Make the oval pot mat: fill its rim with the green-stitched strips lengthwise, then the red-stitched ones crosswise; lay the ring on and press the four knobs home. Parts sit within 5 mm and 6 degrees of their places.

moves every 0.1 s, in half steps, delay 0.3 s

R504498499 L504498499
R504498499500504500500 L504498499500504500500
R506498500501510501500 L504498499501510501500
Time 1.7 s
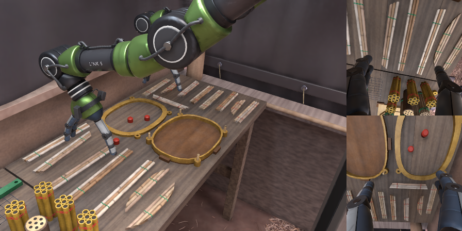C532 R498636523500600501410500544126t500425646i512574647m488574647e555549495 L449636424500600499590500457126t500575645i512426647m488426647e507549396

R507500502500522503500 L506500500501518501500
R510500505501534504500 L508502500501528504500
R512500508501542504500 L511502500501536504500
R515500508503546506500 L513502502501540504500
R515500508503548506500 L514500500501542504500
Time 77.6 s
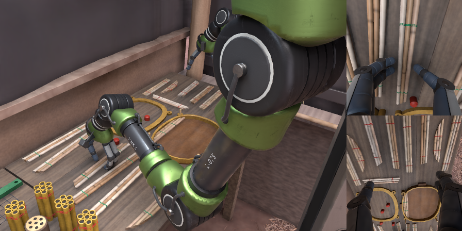C532 R541631546500600499585499447126t500425646i512574647m488574647e573625469 L452668442500600500415500552038t500528645i512473646m488473646e516626363

Lt500495500
Lt500496499i500503499
L502502496t500486495i500510497m500510497
Lt500478492i500517495m500517495
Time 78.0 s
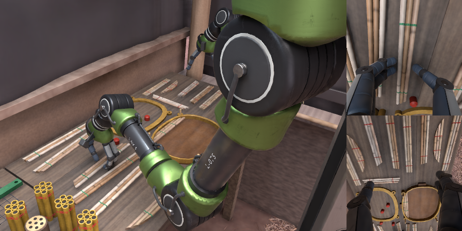C532 R541631546500600499585499447126t500425646i512574647m488574647e573625469 L452668442500600500415500552031t500525645i512477646m488477646e516626363

Lt500484494i500514496m500514496
Lt500489497i500510497m500509498
Lt500491498i500509498m500508498
L500498497t500493498i500507498m500506498
L500494497t500494498i500506498
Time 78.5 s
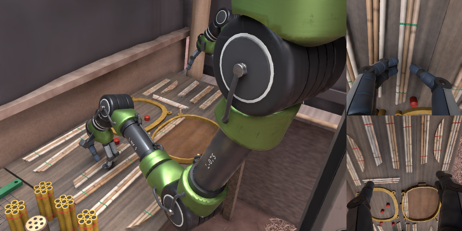C532 R541631546500600499585499447126t500425646i512574647m488574647e573625469 L452668442500600500415500552023t500520644i512480646m488480646e516626363

L500488497t500495499m500505499
L500484497t500496499i500505499m500504499
L500484497
Lt500498500i500502500m500502500
Lt500500501i500500501
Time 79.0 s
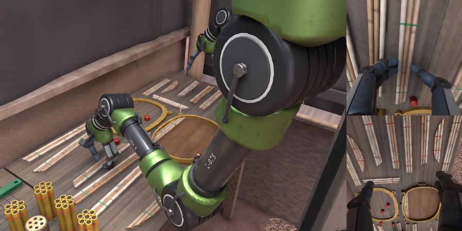C532 R541631546500600499585499447126t500425646i512574647m488574647e573625469 L452667442500600500415500552021t500519644i512481645m488481646e516625363

Lt500506502i500495501m500496501
Li500495501m500496501
Lm500496501
L501498499
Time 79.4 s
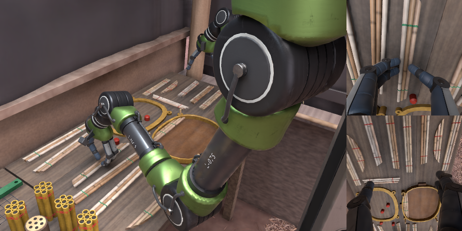C532 R541631546500600499585499447126t500425646i512574647m488574647e573625469 L452666442500600500415500552017t500517644i512483646m488483645e516625364

L500498500t500506500i500494500m500493500
L499500501m500494500
L496504501
L497508500
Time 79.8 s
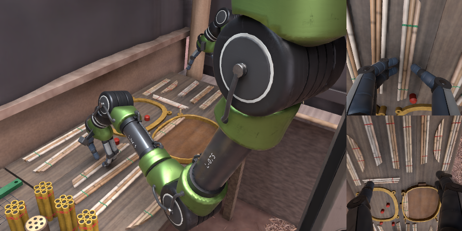C532 R541631546500600499585499447126t500425646i512574647m488574647e573625469 L452666442500600500415500552028t500524645i512478646m488478646e516625364

L497512500
L500514500
L501512499
hold
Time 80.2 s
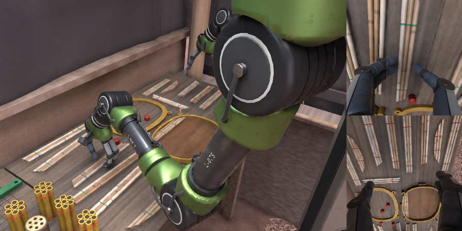C532 R541631546500600499585499447126t500425646i512574647m488574647e573625469 L451667443500600500415500553037t500528645i512473646m488474646e515625364

hold
Lt500497500i500503500m500503500
Lt500496500i500504500m500504500
hold
Lt500496500i500504500m500504500
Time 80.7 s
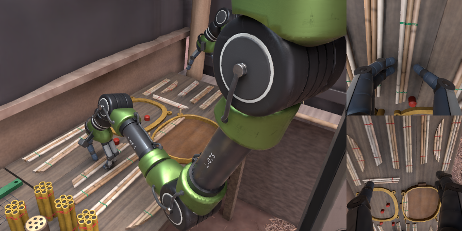C532 R541631546500600499585499447126t500425646i512574647m488574647e573625469 L451668443500600500415500552037t500528645i512473646m488474646e515625364

Lt500496500m500504500
Lt500498500i500501500m500501500
Lt500497500i500502500m500501500
Lm500502500
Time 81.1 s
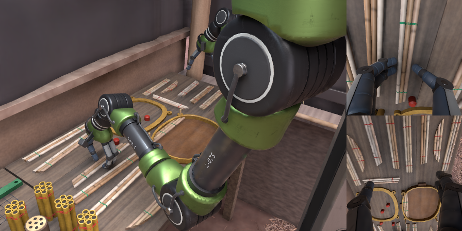C532 R541631546500600499585499447126t500425646i512574647m488574647e573625469 L451668443500600500415500552029t500524645i512478646m488478646e515625364

hold
Lt500497499i500502499
L502500496
L502496496
L502492496i500502500
L502486496
L503480497
L506478495
L512482492
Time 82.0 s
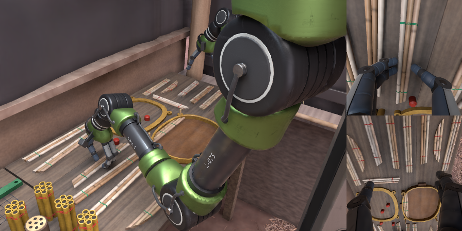C532 R541631546500600499585499447126t500425646i512574647m488574647e573625469 L452668443500600500415500552026t500523645i512479646m488479647e515625364

L516488488
L519492485
L519496482
L519498482
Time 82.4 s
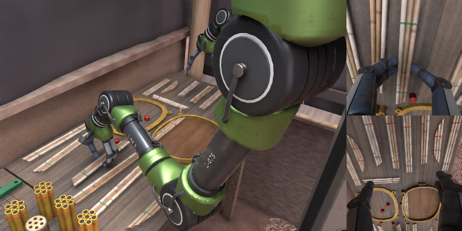C532 R541631546500600499585499447126t500425646i512574647m488574647e573625469 L452665442500600500415500552026t500523645i512479647m488479647e516626363

L522498482
L522496482
L523496484
L522496485
